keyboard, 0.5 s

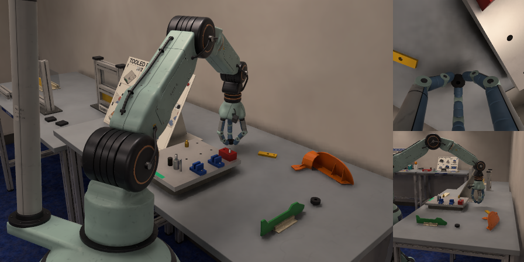R 128 566 1288, 0 100 0, -88 0 47, 20, tips 0 -18 146, 15 8 146, -17 9 147. Base. Camera 612, 0 38 92, 100 -1 0

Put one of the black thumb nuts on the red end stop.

> a1 r11 s11 q5 x15
